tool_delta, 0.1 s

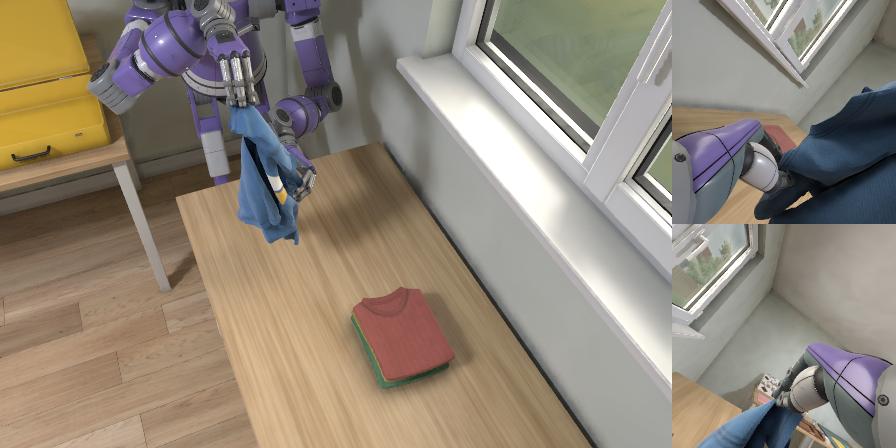R -147 682 863, 23 71 -66, 23 -70 -68, 0, tips 14 45 124, 22 50 126, 3 52 127, -13 47 121. L -75 1010 911, -24 31 -92, -97 0 25, 0, tips 16 -38 125, 21 -52 126, 7 -50 125, -12 -47 122. Base. Camera 2013, 3 77 63, 100 -3 0

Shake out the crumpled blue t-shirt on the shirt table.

R471483510503502498500t507536479i496477488m502486492r500500500 L500500500500500500500t504460478i498525487m498510494r500500500
